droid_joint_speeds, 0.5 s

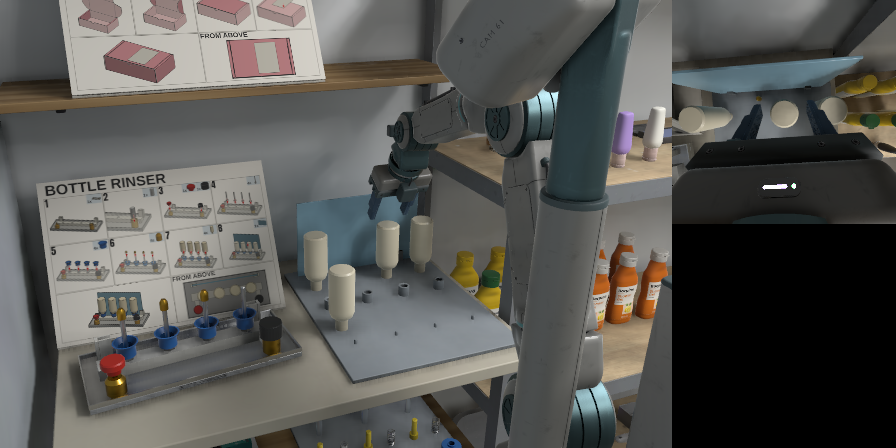R joints 8 17 5 96 1 38 -5, 653 -38 160, 50 0 -87, 0 -100 0, 64. Torso joints 329. Base. Camera -457 497 633, 87 -33 -38, -35 -94 0

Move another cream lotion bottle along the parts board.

[0.00, 0.03, 0.00, 0.09, 0.00, -0.12, 0.00, 0.42, 0.000, 0.000, 0.000, 0.000]
